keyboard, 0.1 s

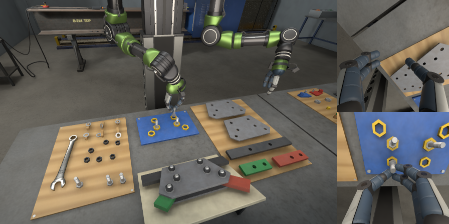R 45 472 612, -3 100 -5, -92 -5 -39, 0, tips 0 -8 145, 12 12 146, -12 4 145. L 532 405 713, 0 100 0, -32 0 -95, 55, tips 0 37 146, 12 -36 146, -12 -36 146. Base. Camera 537, 2 63 77, 100 -4 0

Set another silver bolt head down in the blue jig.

R> f2 L> x1
